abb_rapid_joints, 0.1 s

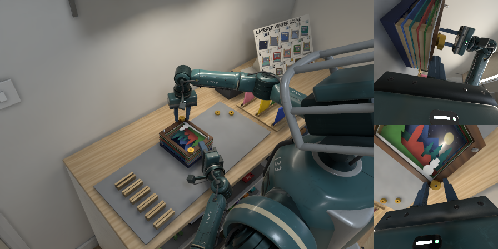R joints 83 16 -81 54 -100 91 72, 602 -131 899, 1 0 -100, 56 83 0, 36. L joints 18 18 -64 112 -44 -41 -25, 444 -74 895, 85 -52 -5, 4 -3 100, 0. Torso joints 362. Base. Camera 9 515 1694, 48 -55 -69, -73 -68 3
T_ROB_R: MoveAbsJ [83.0,16.3,-81.4,54.4,-99.7,91.2,71.6], vmax, fine, tool0;
T_ROB_R: g_MoveTo 36.3;
T_ROB_L: MoveAbsJ [18.0,17.7,-63.7,112.4,-44.1,-40.5,-24.9], vmax, fine, tool0;
T_ROB_L: g_MoveTo 0.0;
Set_torso [361.9];
Set_base [0.0,0.0,0.0];

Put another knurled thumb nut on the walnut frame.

T_ROB_R: MoveAbsJ [84.3,16.4,-81.0,54.6,-99.1,92.7,71.7], vmax, fine, tool0;
T_ROB_L: MoveAbsJ [18.1,17.8,-64.0,112.1,-43.1,-41.0,-25.3], vmax, fine, tool0;
T_ROB_L: g_MoveTo 0.5;
